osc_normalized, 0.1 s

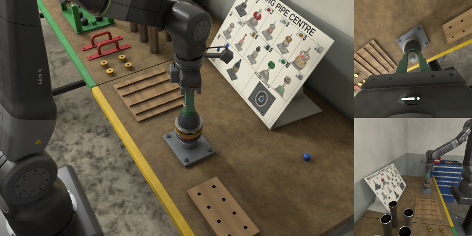R 482 29 164, 0 1 -100, -43 -90 0, 27. Base. Camera 114 -599 809, 34 64 -69, 87 -48 -2

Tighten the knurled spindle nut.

[0.000, 0.000, 0.000, 0.000, 0.000, 0.000, 0.60, 0.000, 0.000, 0.000]
